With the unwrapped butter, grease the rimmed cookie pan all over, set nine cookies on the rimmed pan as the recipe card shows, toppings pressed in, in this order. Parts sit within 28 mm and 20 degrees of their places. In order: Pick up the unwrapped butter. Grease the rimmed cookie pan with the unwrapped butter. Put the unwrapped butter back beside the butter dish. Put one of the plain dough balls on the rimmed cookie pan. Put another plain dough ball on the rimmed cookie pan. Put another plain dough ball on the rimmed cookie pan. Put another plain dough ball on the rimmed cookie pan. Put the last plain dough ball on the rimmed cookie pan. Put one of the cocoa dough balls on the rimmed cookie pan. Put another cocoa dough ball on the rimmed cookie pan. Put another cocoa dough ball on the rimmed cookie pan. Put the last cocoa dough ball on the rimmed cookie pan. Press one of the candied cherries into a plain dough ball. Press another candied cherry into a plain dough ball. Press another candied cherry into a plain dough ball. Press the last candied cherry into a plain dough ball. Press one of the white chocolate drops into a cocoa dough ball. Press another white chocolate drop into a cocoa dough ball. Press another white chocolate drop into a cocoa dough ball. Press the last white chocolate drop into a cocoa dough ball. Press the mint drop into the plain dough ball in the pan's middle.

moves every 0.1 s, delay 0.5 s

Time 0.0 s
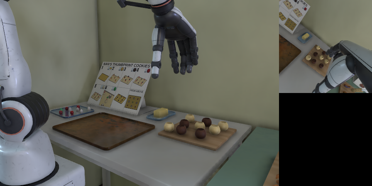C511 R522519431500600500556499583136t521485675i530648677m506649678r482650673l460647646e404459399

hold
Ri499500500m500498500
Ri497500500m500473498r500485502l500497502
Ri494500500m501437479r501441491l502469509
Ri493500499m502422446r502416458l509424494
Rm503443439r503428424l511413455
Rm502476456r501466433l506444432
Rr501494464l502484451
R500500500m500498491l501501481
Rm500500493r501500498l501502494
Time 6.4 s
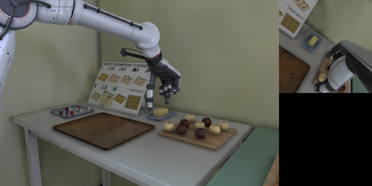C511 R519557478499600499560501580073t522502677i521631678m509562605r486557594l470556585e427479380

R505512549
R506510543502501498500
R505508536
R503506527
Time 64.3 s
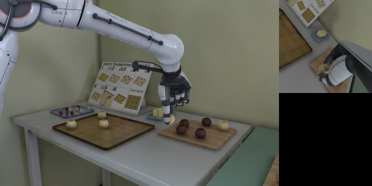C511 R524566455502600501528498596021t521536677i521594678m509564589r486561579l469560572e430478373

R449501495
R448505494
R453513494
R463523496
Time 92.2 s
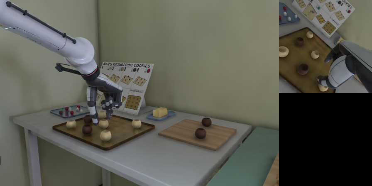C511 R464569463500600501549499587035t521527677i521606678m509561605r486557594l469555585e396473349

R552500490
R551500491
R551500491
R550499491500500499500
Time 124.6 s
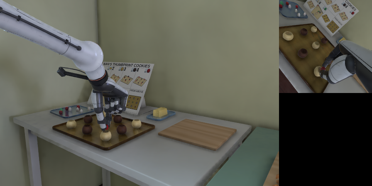C511 R467571450500600501533499595003t521548676i523581678m510564589r485561579l469559572e391474347

hold
R500500500
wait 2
R498502499
R497504499
R498505499
R499505499
R500506499
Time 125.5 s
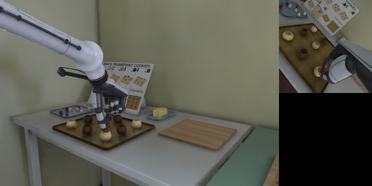C511 R467571450500600501533499594003t521548676i523581678m510564589r485561579l469559572e391474347

R500505499
R500504499
R500503499
hold
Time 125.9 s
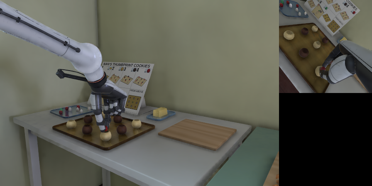C511 R466573450500600501533499594003t521548676i523581678m510564589r485561579l469559572e391474347

hold
hold
R499501499t501505499i501495499
R499499500t500501500i500499500
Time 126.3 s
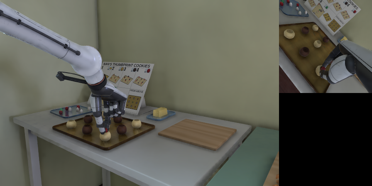C511 R466574450500600501533499594003t521548676i523581678m510564589r485561579l469559572e392474347

R500499500t500499500i500501500
R500497500t500498500i500502500
R498490504500499500500t500498500i500502500
R494483511t500497500i499503500
R487483523500497500500t500493500i498509500m500498506r500498505l501498505
R481488535500495500500t501495500i499509500m500499506l500498504
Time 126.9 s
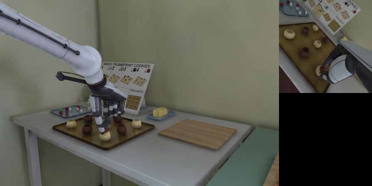C511 R466574450500600501533499594005t521547677i523582679m510564589r485561579l469559572e391474347

R478495543500495500500t500497500m499498511r500497510l501497508
R477499546500495500500m499500507r500499506l501499504
R477499547501495501500m499501506r500500505
R477498547501495501500m500500503r500500503l500500502
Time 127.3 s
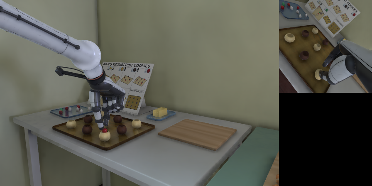C511 R464569453500600501532499595009t521544677i522584678m510564589r485561579l469559572e391474346

R476498548502495500500m500500503r500500503l500500502
R476498548502495500500m500500503r500500503l500500502
R475499547502494501500m500500503r500499502l501500502
R475500547502494501500m500500503r500499502l501500502
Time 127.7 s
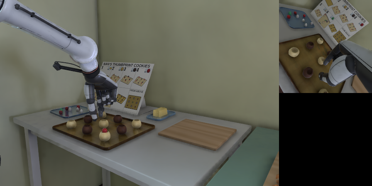C511 R454567472501600499524501597016t521540677i522593678m509562600r486558589l469556580e399473353

R476500546502495500500l501500502
R476499547502495500500l500499502
R476499546502495501500
R477499545502495501500
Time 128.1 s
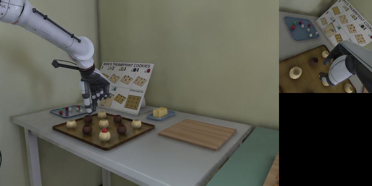C511 R444567494501600499516501599017t521540677i522593678m509562603r486558592l469556582e406473366

R476499546502495501500l501500500
R477498547502495500500
R476499548502494500500
R476500547502494501500
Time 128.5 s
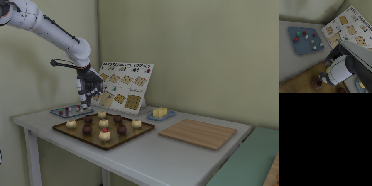C511 R433567514501600499508501600016t521540677i522593678m509562605r486557594l469556584e409476382

R477501547502495501500
R479501546502496500500
R480505542502496500500
R483510535502495501500
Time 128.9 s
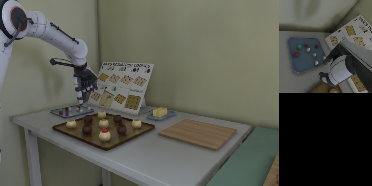C511 R422567535501600499500501600016t521540677i522593678m509562605r486557594l470555584e410483399

R489513522
R495513510
R499507502
R501502500
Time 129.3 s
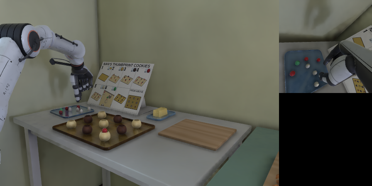C511 R412568555501600499493501600016t521540677i522593678m509562605r486557594l470555584e409496418

R501499499
hold
R500499499
R500505503
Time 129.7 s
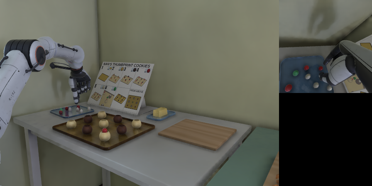C511 R407573564500600500489500599016t521540677i522593678m509562605r486557594l470555584e408507428

R500511506
R500515506
R501512504t500503500i500496500
R500508501t500505500i500494500
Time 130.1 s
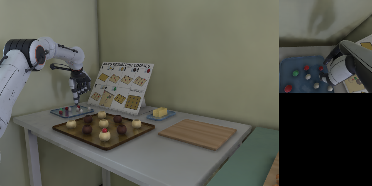C511 R407574564500600500489499599016t521540677i522593678m509562605r486557594l470555584e408506428

R500503499i500493500
Rt500504500i500493500
Rt500504500i501493500
Rt500504500i501493500
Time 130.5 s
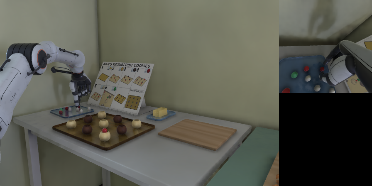C511 R407579567500600500489500599016t521540677i522593678m509562605r486557594l470555584e408509430

Rt500504500i501493500
Rt500502500i500496499
Rt501506498i501493497m500500498r500500498l500500498
R500498498t501511497i502490496m500499495r500500496l501500496
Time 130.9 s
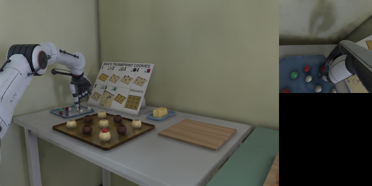C511 R407581567500600501489499599007t521545677i522585679m509562606r486557594l470555584e408510431

R501489498t501512496i502489496r500500496
R502477497t501513496i502488496m500500495r500500496l501501496
R510468490m500500495r500500496l501501496
R518467482t501512497r500500496
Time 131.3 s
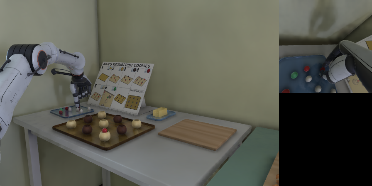C511 R407580567500600501489499599004t521547677i522581679m509562606r486557594l470555584e408510430

R528474474500501500500m500500496r500501496l500501497
R533484468m500500496r500501496l500501497
R536493465499502500500
R537497464m500500496r500501496l500501497
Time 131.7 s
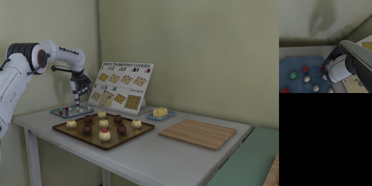C511 R408574566500600501489499599002t522548676i523580678m509562600r486557589l470556580e408509430

R538499463499501500500
R539499462499501500500m500501497r499501497l500501498
R537499463499502500500m500501497r499502498l500501499
R537499463499502500500
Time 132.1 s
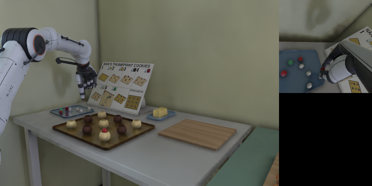C511 R420565555500600501490499600002t522548677i523580678m509562594r486557584l470557575e412499420

R537499463
R538500462499501500500m500501499r500502499
R538500462499502500500
R539499462
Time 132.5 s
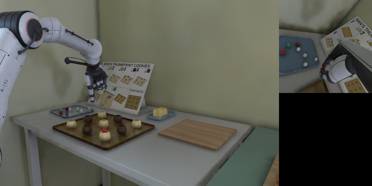C511 R437565539500600502493498600002t522548677i523580678m509563591r486558581l469558573e416489408

R539498463499501500500
R539499464499502500500
R538500464
R537501465498501500500
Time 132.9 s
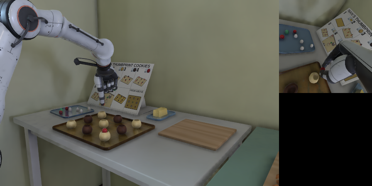C511 R453565523500600502495498600003t522548677i523580678m509564589r486560579l469559572e419483397

R537501465498501500500
R537500465499502500500
R534501467
R530505470499501499500
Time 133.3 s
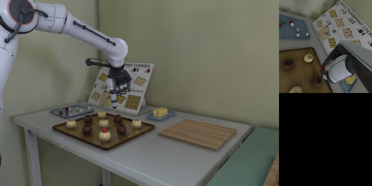C511 R470565508500600502498498600003t522548677i523580678m509564589r486561579l469559572e421480388

R521509479
R512510489499501500500
R505507495
hold
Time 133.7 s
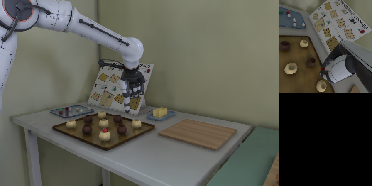C511 R486566493499600502500498600003t522548677i523580678m509564589r486561579l469559572e424479383

hold
hold
hold
hold
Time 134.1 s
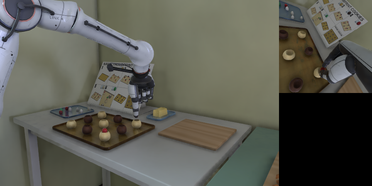C511 R495570485499600501501499600003t522548677i523580678m509564589r486561579l469559572e427479382

hold
hold
R499498498
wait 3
R499503499
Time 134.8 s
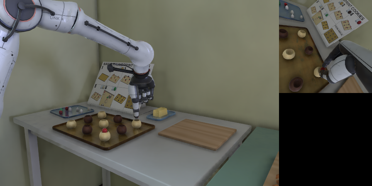C511 R495570485500600501501499600003t522548677i523580678m509564589r486561579l469559572e427479382

R499506499
R499507499
R500505499
R500505499
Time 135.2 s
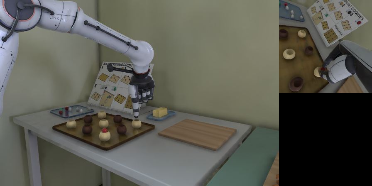C511 R495569485500600501501499600003t522548677i523580678m509564589r486561579l469559572e427479381

R499505499
R499504499
R500503499i501489497
R500504499
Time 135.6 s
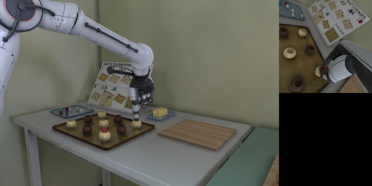C511 R494572485500600500501500600003t522548677i523580678m509564589r486561579l469559572e427480382

hold
hold
R500502499t501509497i501492497
R500500499t500503499i500497499
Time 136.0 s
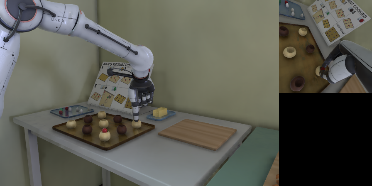C511 R495574485500600501501499600003t521548677i523580678m509564589r486561579l469559572e427480382

R499499499t500499500i500501500
R498497499t500498500i500501500
R494491501500498500500t500498500i500502500
R488484505500497500500t500498500i499502500
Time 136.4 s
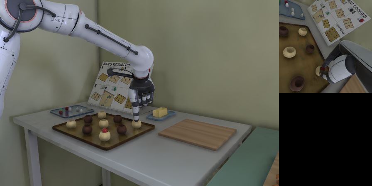C511 R495574485500600501501499600003t521548677i523580679m509564589r486561579l469559572e428480382

R476482511500494500500t500495500i499508500m500500503r500499502l500499502
R464487517500491500500t500492500i499511499m500498507r500498506l501498505
R457493520500490500500t500495500m500496508r500498505l500498504
R454498521500490500500t500499500i499505500m499500507r500498509l501498507
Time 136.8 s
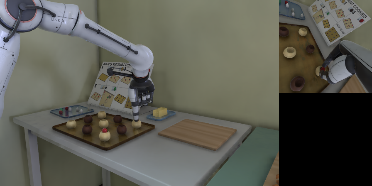C511 R494573485500600500501500600006t521546677i523582679m509564589r486561579l469559572e427480382

R454500521501490500500m499501506r500500506l500499505
R453500522501489501500m499501506r500500505l501500504
R455499523500489501500m500500503r500500503l501500502
R456498524500489501500m500500503l501500502
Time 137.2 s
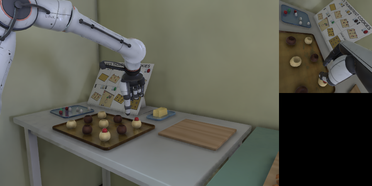C511 R482567491500600500490500600015t521540677i522590678m510563594r486559583l469557576e424479382

R455499524501489501500m500500503r500499502l500500502
R456500523501489501500r500499502l500500502
R455500524501489501500m500500503
R455500524501489501500l501499501
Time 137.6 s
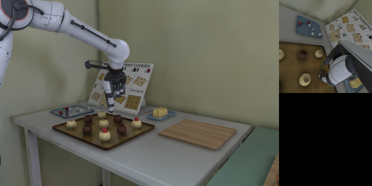C511 R462567500500600500474500597016t521540677i521594679m509562601r486559590l469556581e420478384

R454500523501489501500
R453499523501489501500
R453498523501490501500
R455498521501490501500
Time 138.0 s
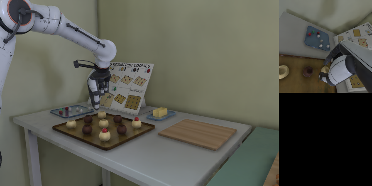C511 R442567511500600500458500591016t521540677i521593678m509562604r486557593l469556584e418480390

R455499522501490501500
R456501522501490501500
R461506520501490501500
R467510516501491501500
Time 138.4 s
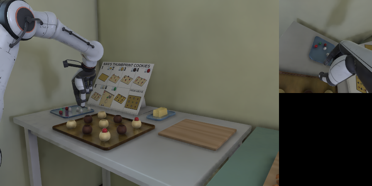C511 R421568522500600500444500583016t521540677i521593678m509562606r486557594l470555584e415483398

R479513510501494501500
R490513504
R497508500
R500502499
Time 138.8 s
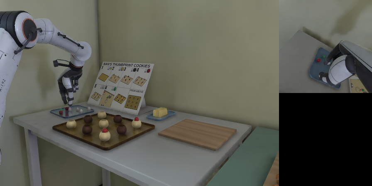C511 R401568532500600500432501573016t521540677i521593678m509562606r486557594l470555584e411489408

hold
hold
hold
hold
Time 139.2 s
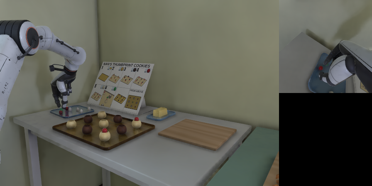C511 R393574536500600500426500567016t521540677i521593678m509562606r486557594l470555584e409494415

R501499498
hold
R501499499
hold
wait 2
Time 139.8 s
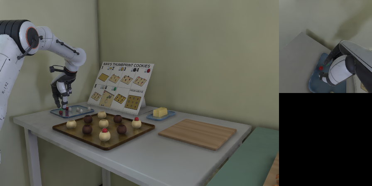C511 R393574536500600500426500568016t521540677i521593678m509562606r486557594l470555584e409494415

R497505501
R494511504
R494515504
R497512502t500502500i500496500
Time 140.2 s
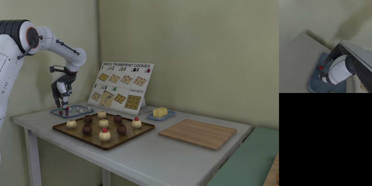C511 R393574536500600500426499568016t521540677i521593678m509562606r486557594l470555584e409494415

R499507500t500505500i500493500
R500502499i501493500
R500500499t500504500i501493499
Rt500504500i501493500
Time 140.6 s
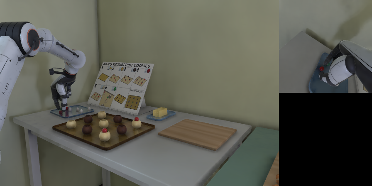C511 R392578538500600500426500568016t521540677i521593678m509562606r486557594l470555584e409495416

Rt500504500
Rt500504500i500495500
Rt500502499m500500499
Rt500506498i501493497m500500497r500500497l500501498
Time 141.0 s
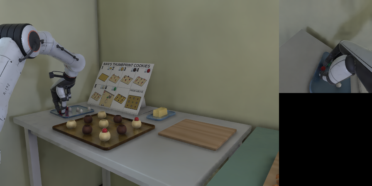C511 R391581538500600500426500568008t521545677i522587679m509562606r486557594l470555584e409496418

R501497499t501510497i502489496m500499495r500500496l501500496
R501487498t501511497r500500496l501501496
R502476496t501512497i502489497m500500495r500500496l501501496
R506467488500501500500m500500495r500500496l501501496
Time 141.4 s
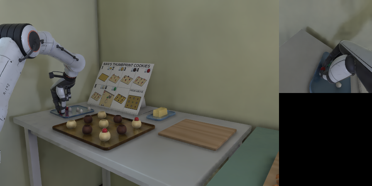C511 R391581538500600500426499568004t521547677i522582679m509562606r486557594l470555584e409496418

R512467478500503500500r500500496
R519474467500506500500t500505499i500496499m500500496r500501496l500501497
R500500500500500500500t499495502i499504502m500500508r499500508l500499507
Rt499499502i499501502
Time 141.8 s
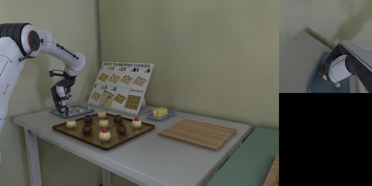C511 R391578538500600500426499568002t521547676i523581678m509561601r486557590l470556581e409495417

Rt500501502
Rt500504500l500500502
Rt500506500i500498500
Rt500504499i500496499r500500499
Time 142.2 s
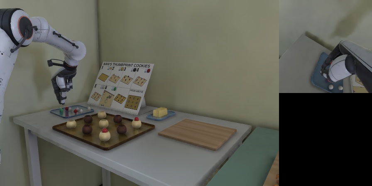C511 R397566529500600502430498572000t522555675i524573676m509561596r486557585l470557576e409487407

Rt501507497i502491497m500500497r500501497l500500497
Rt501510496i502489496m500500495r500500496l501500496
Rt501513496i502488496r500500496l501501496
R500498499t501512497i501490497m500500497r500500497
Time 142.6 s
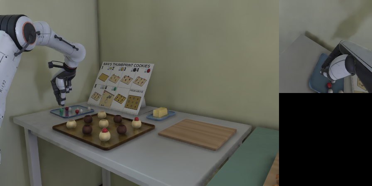C511 R394569534500600501428499569000t521555677i523575679m509561605r486557594l470556585e409491411

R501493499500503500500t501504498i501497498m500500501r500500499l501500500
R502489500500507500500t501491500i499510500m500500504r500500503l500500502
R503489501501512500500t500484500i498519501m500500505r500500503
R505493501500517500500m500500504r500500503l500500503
